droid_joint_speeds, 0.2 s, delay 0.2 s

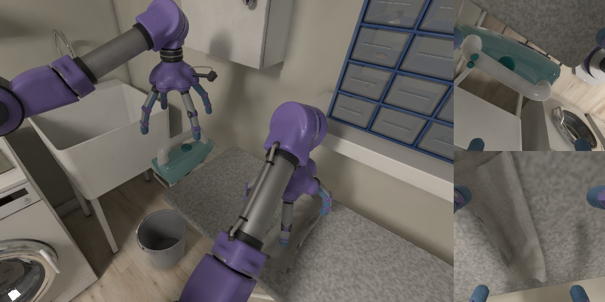R joints 38 18 82 73 -146 38, 680 -414 967, 14 -5 -99, 95 29 12, 179, tips 0 -99 179, 98 0 179, 0 99 179, -98 0 179. L joints 74 -23 34 49 -141 140, 738 -29 1090, 0 0 -100, -43 -90 0, 195, tips 0 110 179, 110 0 179, 0 -110 179, -110 0 179. Camera 244 -458 1463, 70 36 -61, 48 -88 3

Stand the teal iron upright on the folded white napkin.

[-0.05, 0.01, 0.15, 0.14, -0.11, -0.21, 0.09, 0.000, 0.000, 0.000, 0.000, 0.000, 0.000, 0.000, 0.000, 0.000, 0.000, 0.000, 0.000, 0.00, 0.00, -0.01, 0.00, 0.01, 0.00, 0.00, 0.000, 0.000, 0.000, 0.000, 0.000, 0.000, 0.000, 0.000, 0.000, 0.000, 0.000, 0.000]
